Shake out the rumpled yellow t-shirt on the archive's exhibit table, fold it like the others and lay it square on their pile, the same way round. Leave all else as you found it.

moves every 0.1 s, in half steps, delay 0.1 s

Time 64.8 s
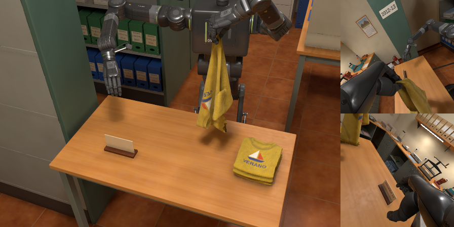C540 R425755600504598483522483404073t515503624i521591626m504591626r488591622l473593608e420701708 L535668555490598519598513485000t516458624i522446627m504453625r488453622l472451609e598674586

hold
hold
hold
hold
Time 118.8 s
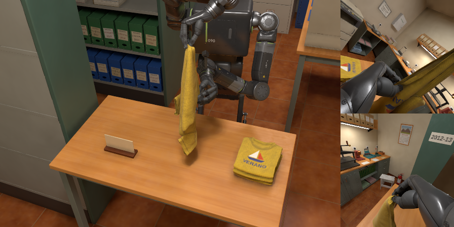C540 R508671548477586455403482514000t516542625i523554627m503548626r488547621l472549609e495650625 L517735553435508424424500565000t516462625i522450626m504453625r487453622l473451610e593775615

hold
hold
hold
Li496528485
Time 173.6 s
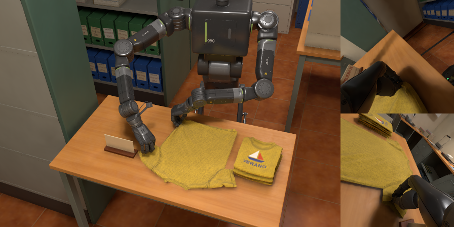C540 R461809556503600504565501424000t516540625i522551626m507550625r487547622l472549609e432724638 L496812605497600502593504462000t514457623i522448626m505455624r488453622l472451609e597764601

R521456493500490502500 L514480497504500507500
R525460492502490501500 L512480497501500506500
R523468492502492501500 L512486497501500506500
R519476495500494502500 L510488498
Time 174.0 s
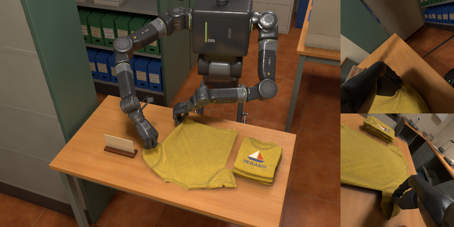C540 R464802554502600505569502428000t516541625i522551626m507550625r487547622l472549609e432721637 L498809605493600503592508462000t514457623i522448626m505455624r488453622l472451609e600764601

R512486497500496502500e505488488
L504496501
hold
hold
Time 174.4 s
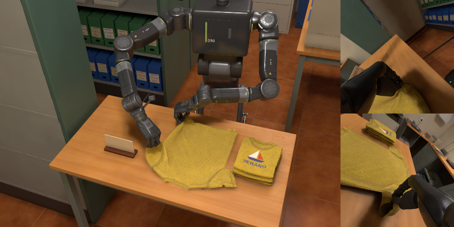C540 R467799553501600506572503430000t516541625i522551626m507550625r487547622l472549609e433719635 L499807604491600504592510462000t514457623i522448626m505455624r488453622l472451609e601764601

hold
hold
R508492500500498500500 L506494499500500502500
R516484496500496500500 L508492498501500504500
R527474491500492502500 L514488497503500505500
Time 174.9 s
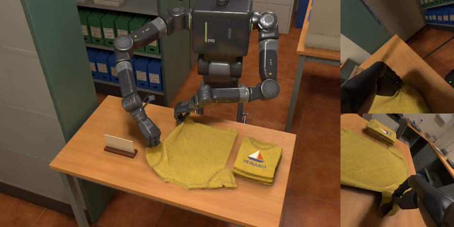C540 R467798553501600506572503431000t516541625i522551626m507550625r487547622l472549609e433719634 L500807604490599504592511462000t514457623i522448626m505455624r488453622l472451609e602764601

R536470487500490502500 L517486496504500507500
R544468485501490504500 L523484492504500507500
R547470482501488504500 L525486492502500508500
R551476481500488502500 L525488492504500507500
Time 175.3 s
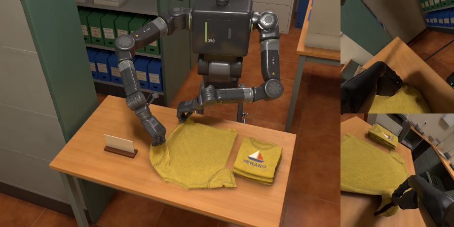C540 R475793550498600506577505436000t516541625i522551626m507550625r487547622l472549609e436716630 L503804603486599506591516463000t514457623i522448626m505456624r488453622l472451609e607764601

R553480481500488502500 L527490491504500507500
R553486481500488502500e533492465 L527492491504500507500
R555490480499488504500 L527496491502500508500
R555496481499488504500 L527498491504500509500
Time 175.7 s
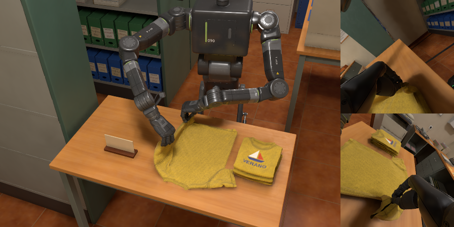C540 R484790546496600506582507443000t516541625i522551626m507550625r487547622l472549609e442715624 L508803601481598509591521463000t514457623i522448626m505456624r488453622l472451609e613765602

R555498482501488504500 L527500491504500509500
R552504483500488502500 L525502492504500509500
R547508482500488502500 L521504493502500508500
R536512487500490502500 L517504494501500506500
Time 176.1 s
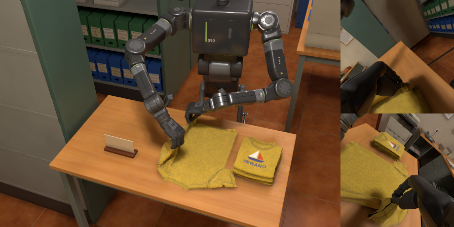C540 R493791543494600506585508449000t516541625i522551626m507550625r487547622l472549609e448716619 L512804599476596511589527464000t514457623i522448626m505456624r488453622l472451609e618766603

R527508491499494502500 L514502497501500504500
R514504497
hold
hold
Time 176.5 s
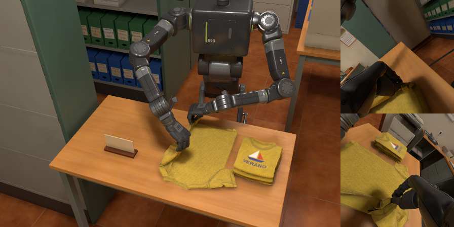C540 R498792541493600506587509452000t516541625i522551626m507550625r487547622l472549609e453718616 L514804598473596511589529464000t514457623i522448626m505456624r488453622l472451609e620766605

hold
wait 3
R508502500500496500500 L504500499500500502500
R516508496500494502500 L508504498501500504500
R527516491500492502500 L514508497503500505500
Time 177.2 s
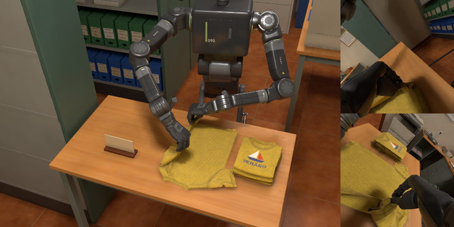C540 R498793541493600506587509452000t516541625i522551626m507550625r487547622l472549609e453718616 L514804598473596511589529464000t514456623i522448626m505456624r488453622l472451609e620766605

R532522488501490504500 L516510496503500505500
R535530490500488502500 L516512496504500507500
R533536490501488504500e553524479 L516516496502500508500
R529540493499488504500e551526480 L514518497502500510500
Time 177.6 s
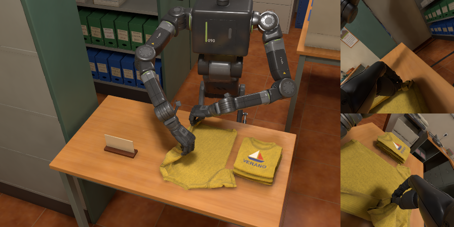C540 R503797538491599506590511458000t516541625i522551626m507550625r487547622l472549609e461722612 L516806597470594513587533464000t514456623i522448626m505456624r488453622l472451609e623768607

R525542494499488504500e553528483 L510518498502500510500
R522544497499488502500 L506520501504500509500
R520540497499488502500 L504520499504500507500
R515532501499490502500 L502518501503500505500
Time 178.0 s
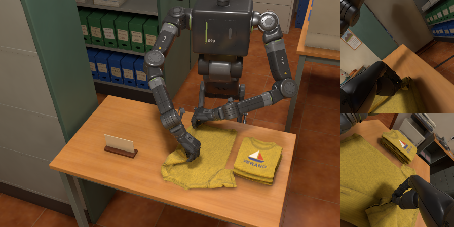C540 R508806537488599505593513466000t515541625i522551626m507550625r487547622l472549609e470728609 L518810597464592515585539465000t514456623i522448626m505456624r488453622l472451609e624770610

R511522502499492502500 L502512501501500504500
R504510501 Lt507460474
L500502502500500502500
hold
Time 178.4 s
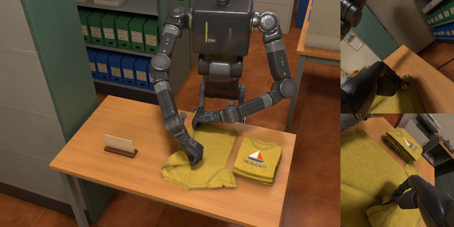C540 R510811536487599504595514471000t515542624i522551626m508551625r487547622l472549609e477732608 L518813597461591516584542466000t514456623i522447626m505456624r488453622l472451609e624771612

hold
hold
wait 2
R500494502t506539476i496477488m497490494r500501500l500502500 L500494502t506464478i496526487m500507496r500498500l500499500
R500492502t503520489i498493496m497498497r500508500l499507501 L500492502t503482490i498510495m500496499r499492500l498493500
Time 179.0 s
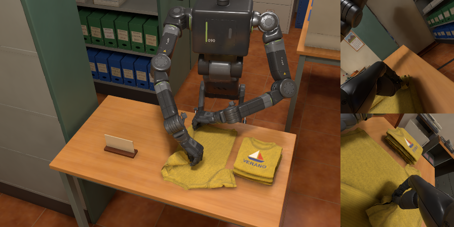C540 R510811536487599504595514471000t515542624i522551626m506551625r487548622l472549609e476732608 L518813597461590517584543466000t514457623i522447626m505456624r488453622l472451609e624771612

Rt501496499i499507499m498510500r500512500l499514501 Lt501505499i499495498m499488501r500487500l500487500
Rt501485501i499515501m500513501r500515500l499515500 L499496502t500514501i499487500m499485501r500485500l500485500
Rt502483501i499514499m500513501r500511500l501511500 Lt501517503i499490499m499490501r500491500l501490500
Rt501487501m500507500l501506499 Lt500514502m500491501r500494500l501494500
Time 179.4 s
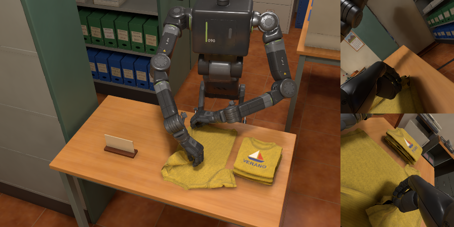C540 R510810536487599504595514471016t515532624i521564626m504563625r487563622l471565610e476731608 L518812597461590517584543466012t515466624i521437626m504442625r488438622l472436609e624771612

Rt500496500i500502499m500502500 Lt500505501i500499500
Ri500499500l501501500 Lt500501500i500501500
hold
Rt500501500
hold
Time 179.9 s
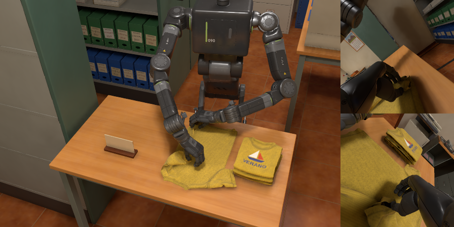C540 R510810536487599504595514471022t515529624i521565625m504565625r487565622l473567609e476731608 L518812597461590517584543466019t515470624i521436625m504437625r488435622l473434609e624771612

hold
R501482504t500493500i500507500m500506500r500507500l500507500 L506486499t500506500i500495500m500494500r500495500l500495500
R501466504t500491500i500509500m500509500r500510500l500509500 L514472497t500507500
R501450504500504500500 L524456490500498498500
R499444506500508498500 L532446488499494496500t500501500
R498446511499516496500e449458510 L541440484498490492500
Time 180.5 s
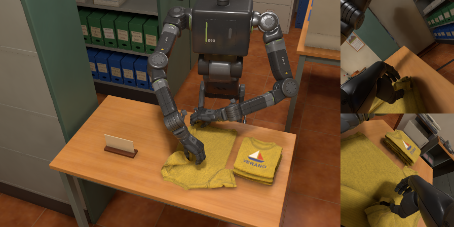C540 R510806537487599504594514470037t515521624i521573625m504573625r487574622l473575610e473728608 L520808596461591517584543466030t515476624i521431625m504431625r487431622l473429609e627770611

R495452514497522495500e444458514 L549442482497486488500e555462481
R490460519496526493500e441460518 L554444479497482486500
R486462520496528493500 L558446476497482486500
R483468525496528493500 L562450475497482486500
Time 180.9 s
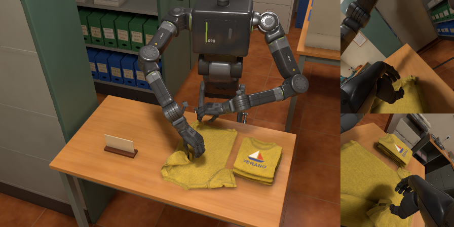C540 R510796539490599504590510458039t515520624i521574625m504574625r487575622l473576609e462720611 L530797591466593511589536473030t515476624i521431626m504431625r487431622l473429609e637763608

R482470527496528493500 L567452471499482486500
R478476530497526495500 L571458468499482486500
R475478531497526495500 L574462466497482486500
R473484533497526495500 L576468465497484486500
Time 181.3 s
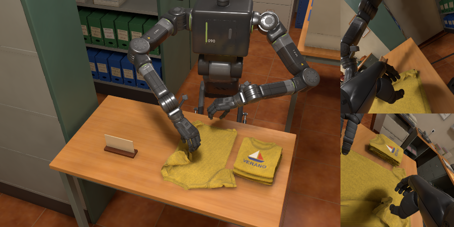C540 R506791544496600502580505440039t515520624i521574625m504574625r487575622l473576609e449711618 L544787585474597506595526486030t515476624i521431626m504431625r487431622l473429609e651753607

R474488535496524493500 L574476468497484488500
R478492530497520495500 L561484471498488490500
R483496523499514496500e485474514 L542490479498492492500
R491496513e495482505 L522494489499496496500
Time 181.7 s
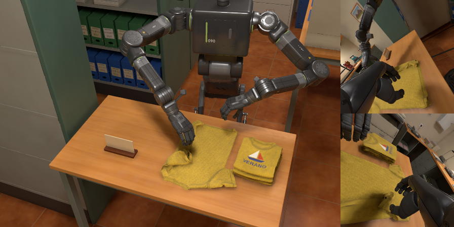C540 R501789549499600500570501429039t515520624i521574625m504574625r487575622l473576609e444706622 L557784579481598502598520494030t515476624i521431625m504431625r487431622l473429609e658748609

Re500494500 L509496496
hold
hold
hold
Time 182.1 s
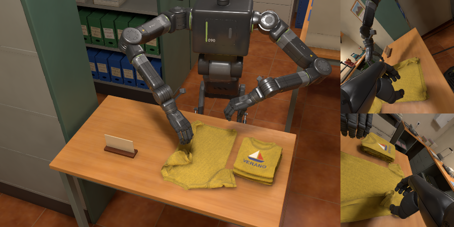C540 R500789551500600500568500427039t515520624i521574625m504574625r487575622l473576609e443704623 L560783577482598501598518496030t515476624i521431626m504431625r487431622l473429609e659746610

hold
R500498502
L499498504
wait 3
R499508504500496500500
R500518508500488500500
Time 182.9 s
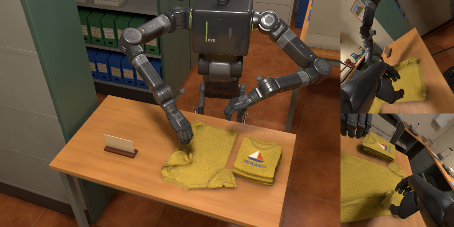C540 R500789551500600500568500427039t515520624i521574625m504574625r487575622l473576609e443704623 L560783577482598501598518496030t515476624i521431626m504431625r487431622l473429609e659746610

R500536510500480500500
R502546510498474499500
R500554508498472500500
R499556506500478500500
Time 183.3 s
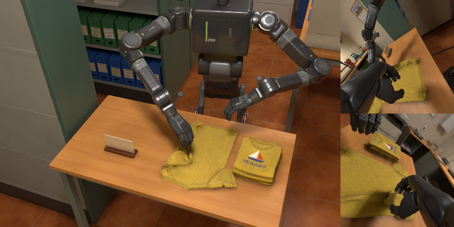C540 R501795552500600500576500435039t515520624i521574625m504574625r487575622l473576609e442712624 L560783577482598501598518496030t515476624i521431626m504431625r487431622l473429609e659746610

R500556502500486500500
R500554500
R500542498
R500530500e511516493
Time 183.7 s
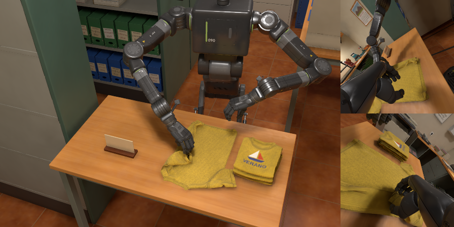C540 R501806552500600500583500444039t515520624i521574625m504574625r487575622l473576609e445723623 L560783577482598501598518496030t515476624i521431626m504431625r487431622l473429609e659746610

R498514500e505506495
hold
hold
R500498502
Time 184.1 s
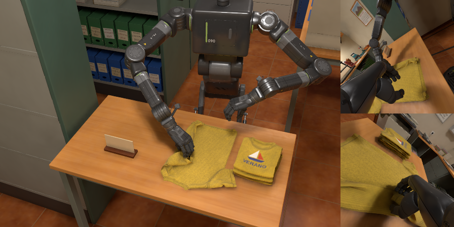C540 R500810552500600500583500444039t515520624i521574625m504574625r487575622l473576609e446726623 L560783577482598501598518496030t515476624i521431626m504431625r487431622l473429609e659746610

hold
hold
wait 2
Rt500502500i500499500m500497500r500496500l500499500
Rt500505500i500496500m500495500r500494500l500496500
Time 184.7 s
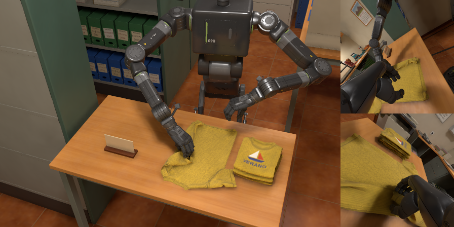C540 R500810552500600500583500444039t515520624i521574625m504574625r487574622l473576609e446726623 L560783577482598501598518496030t515476624i521431625m504431625r487431622l473429609e659746610

Rm500495500
Rt500504500i500497500m500495500r500494500l500496500
Rt500503500i500496500m500495500r500494500l500496500
Rt500503500m500495500r500494500l500495500
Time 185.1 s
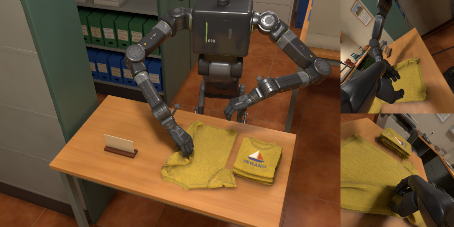C540 R501810552500600500583500444029t515525624i521570625m504568625r487567622l472572610e446726623 L560783577482598501598518496030t515476624i521431625m504431625r487431622l473429609e659746610

Rt500503500i500497500m500495500r500494500l500495500
Rt500503500i500497500m500495500r500494500l500494500
Rt500503500i500497500m500495500r500494500l500494500
Rt500504500i500497500m500495500r500494500l500494500
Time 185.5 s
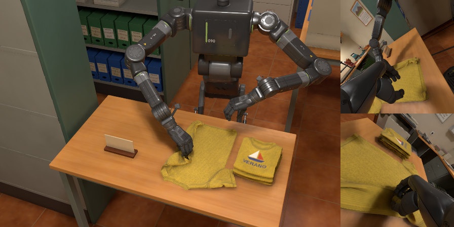C540 R501810552500600500583500444021t515528624i521566625m504562625r487560622l472565610e446726623 L560783577482598501598518496030t515476624i521431625m504431625r487431622l473429609e659746610

Rt500504500i500496500m500495500r500494500l500494500
Rt500504500m500495500r500494499l500494500
Rt500504500i500496500m500494499r501494499l500494500
Rt499504500i500496500m500494499r501494500l500494500
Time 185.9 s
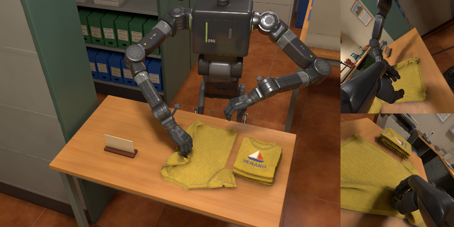C540 R501810552500600500583500444011t516533624i521562625m504556626r487552622l472557610e446726623 L560783577482598501598518496030t515476624i521431625m504431625r487431622l473429609e659746610

Rt499504500i500496500m500495500l500494500
Rt500504500i500496500m500496500r500497500l501494499
Rt500505500i500496500m500495500
Rt500505500i500496500
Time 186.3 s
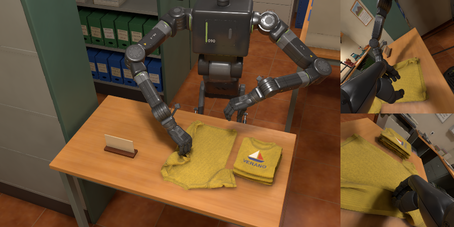C540 R501810552500600500583500444001t515537624i521556625m504550626r488547622l473549609e446726623 L560783577482598501598518496030t515476624i521431625m504431625r487431622l473429609e659746610

Rt500505500i500496500
Rt500507500i500495500
Rt500508499i500495500
Rt500507499i500494499
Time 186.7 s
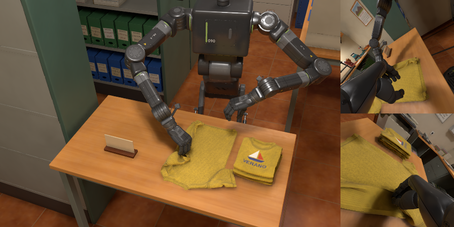C540 R501810552500600500583500444000t515539626i521554626m503549627r488547622l473549609e446726623 L560783577482598501598518496030t515476624i521431625m504431625r487431622l473429609e659746610

Rt500512496i500494498m501495498
Rt503529487i499485493m501491495
Rt505544475i498477488m502486492
Rt506547471i496474486m502485491
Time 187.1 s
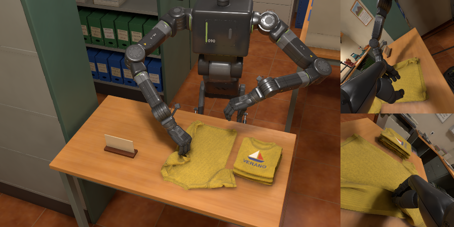C540 R501810552500600500583500444000t516544624i523553626m503549626r488547622l473549609e446726623 L560783577482598501598518496030t515476624i521431625m504431625r487431622l473429609e659746610

hold
Rt506541473
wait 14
R500488500
R501478498500502500500
